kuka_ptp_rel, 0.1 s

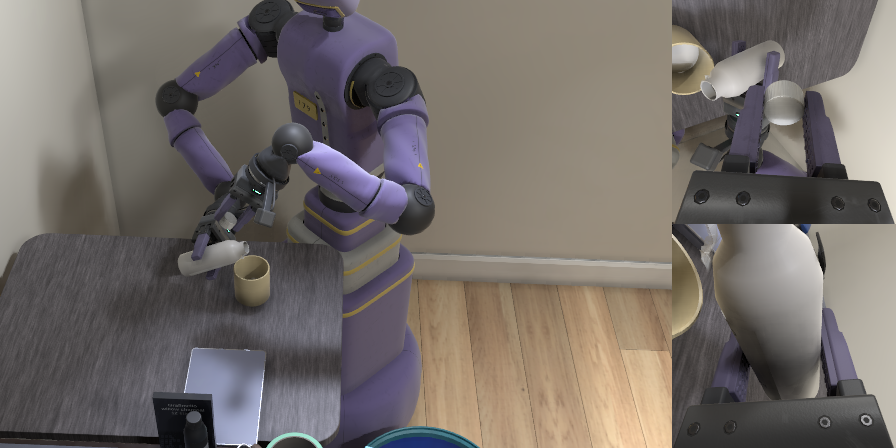R joints 72 20 -112 97 134 55 54, 436 80 84, 80 59 -5, 30 -33 90, 41. L joints 71 52 -41 118 75 -88 -82, 418 138 219, 47 -34 -82, 55 -61 57, 25. Torso joints 267. Camera 1087 1039 1211, -53 -52 -67, -72 69 3

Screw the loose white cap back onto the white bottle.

R: PTP_REL {A1 -0.08, A2 -0.03, A3 -0.05, A4 -0.33, A5 0.03, A6 -0.34, A7 1.50}
R: GRIP(31.6)
L: PTP_REL {A1 0.70, A2 -1.14, A3 -1.10, A4 0.92, A5 -2.55, A6 -2.00, A7 6.01}
L: GRIP(0.0)
